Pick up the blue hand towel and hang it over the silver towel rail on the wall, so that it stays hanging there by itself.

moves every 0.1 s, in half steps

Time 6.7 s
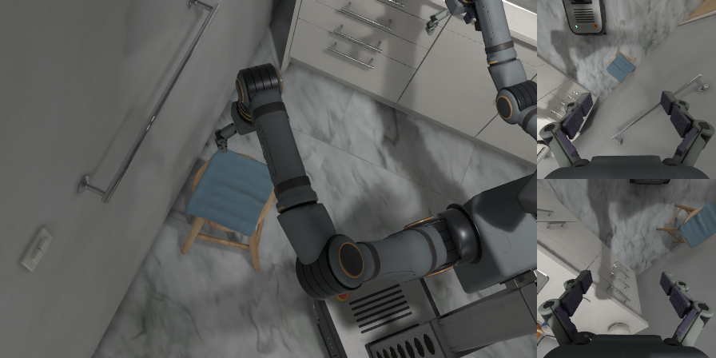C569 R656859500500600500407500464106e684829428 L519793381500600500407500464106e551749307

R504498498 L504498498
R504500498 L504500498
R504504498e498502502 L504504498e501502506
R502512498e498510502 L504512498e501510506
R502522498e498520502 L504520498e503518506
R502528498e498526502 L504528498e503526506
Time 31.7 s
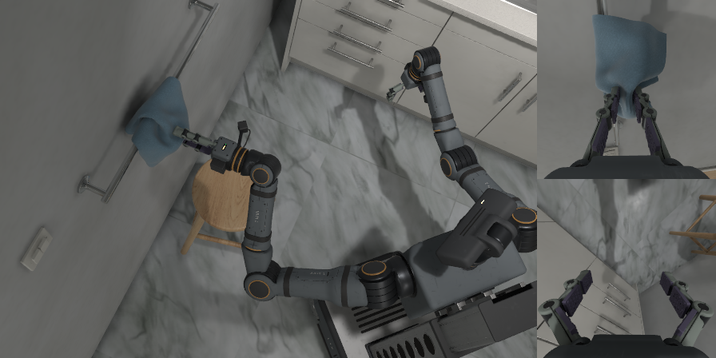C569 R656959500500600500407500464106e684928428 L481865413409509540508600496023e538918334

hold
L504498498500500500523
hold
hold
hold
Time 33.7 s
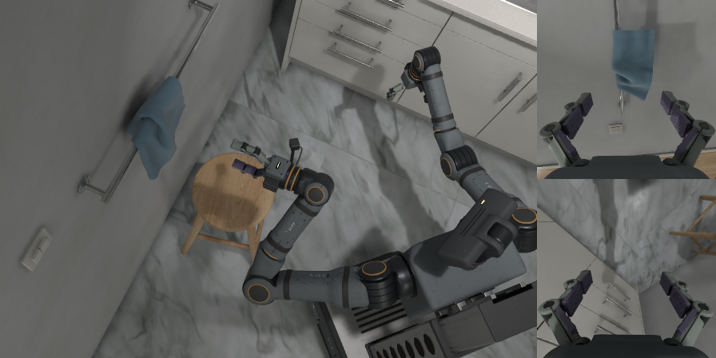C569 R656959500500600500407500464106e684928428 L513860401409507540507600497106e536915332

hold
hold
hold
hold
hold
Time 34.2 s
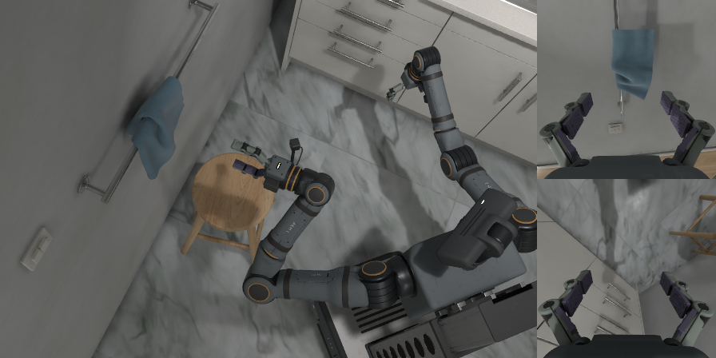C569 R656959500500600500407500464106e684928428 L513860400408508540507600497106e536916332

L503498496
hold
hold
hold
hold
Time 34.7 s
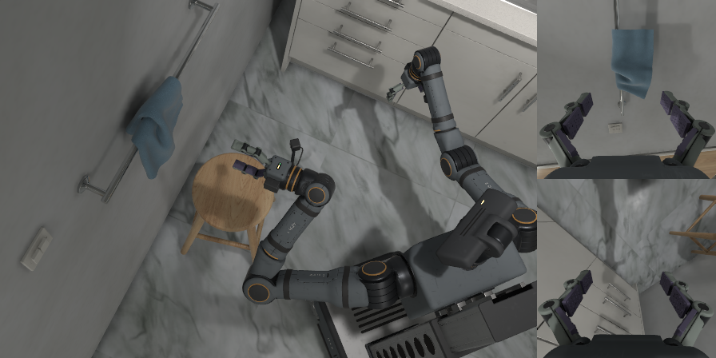C569 R656959500500600500407500464106e684928428 L513860400408508540507600497106e536915332

hold
hold
hold
hold
hold
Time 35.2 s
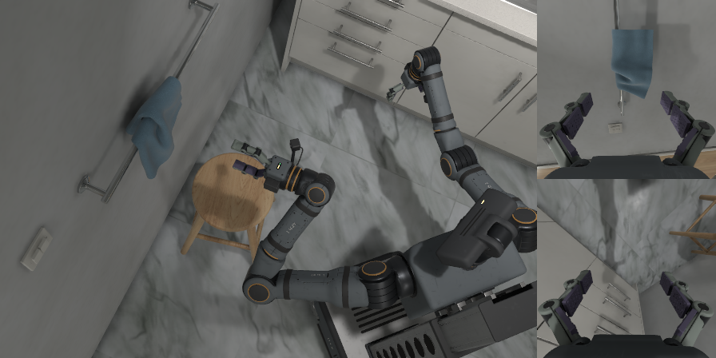C569 R656959500500600500407500464106e684928428 L513860400408508540507600497106e536915332

hold
hold
hold
hold
hold
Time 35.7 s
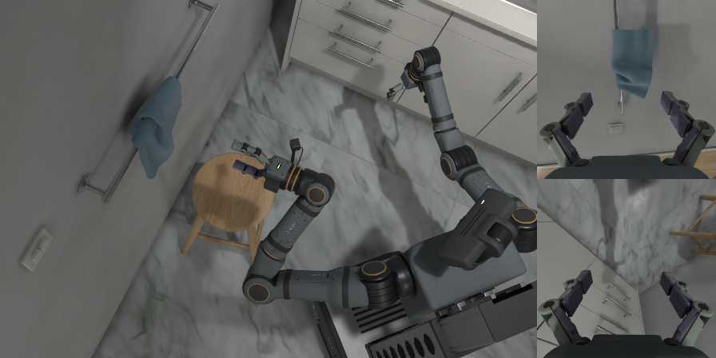C569 R656959500500600500407500464106e684928428 L513860400408508540507600497106e536915332

done
